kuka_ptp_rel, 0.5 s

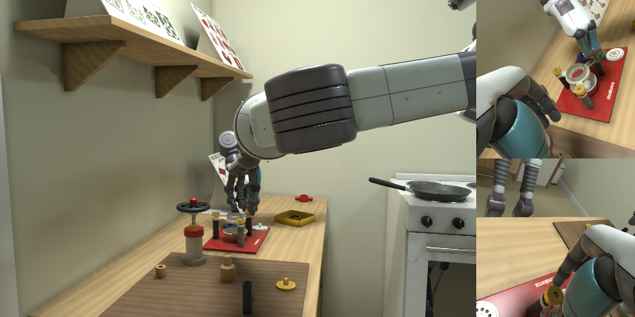R joints 92 31 -87 58 116 -93 -112, 755 -196 113, 0 -1 -100, -74 67 0, 19, tips 22 31 153, 23 85 155, 9 55 88. L joints 95 45 -91 112 57 -54 38, 677 49 188, 0 0 -100, -80 60 0, 49, tips 21 -23 153, 30 -93 155, 6 -93 154. Torso joints 521. Base. Camera 282 1089 457, 37 -92 -12, -93 -37 -1

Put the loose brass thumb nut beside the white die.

R: PTP_REL {A1 -1.84, A2 13.12, A3 0.10, A4 19.24, A5 -3.23, A6 32.73, A7 46.24}
R: GRIP(19.1)
R: SET_middle({middle_x 0.0, middle_y 0.2, middle_z 1.5})
L: PTP_REL {A1 0.06, A2 0.16, A3 0.05, A4 0.02, A5 0.13, A6 0.10, A7 -0.14}
L: GRIP(49.4)
